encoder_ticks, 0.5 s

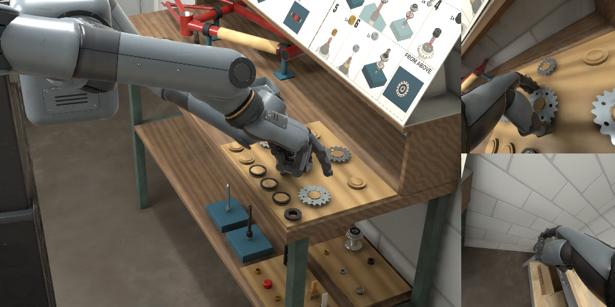R joints 64 147 -75 140 -96 36 -134, 378 -389 363, 9 -3 -100, 94 -34 9, 0, tips 35 77 95, 30 110 121, 6 40 65, -13 38 60. L joints 22 18 -52 81 -8 -84 97, 554 117 25, -1 0 -100, -75 -66 1, 82, tips 17 -4 123, 29 -102 124, 6 -103 124, -13 -41 59. Torso joints 794. Base. Camera 53 -1368 1094, 19 81 -56, 97 -22 0
2778,3718,1196,3646,954,2461,520,0,35,77,95,30,110,121,6,40,65,-13,38,60,2295,2254,1459,2973,1951,1093,3150,82,17,-4,123,29,-102,124,6,-103,124,-13,-41,59,794,0,0,2048

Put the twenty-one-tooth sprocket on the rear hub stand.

2778,3719,1196,3646,954,2461,520,0,35,77,94,29,110,120,6,40,65,-13,38,60,2296,2254,1463,2977,1956,1089,3145,67,17,-12,124,29,-97,125,6,-99,125,-13,-41,59,794,0,0,2048
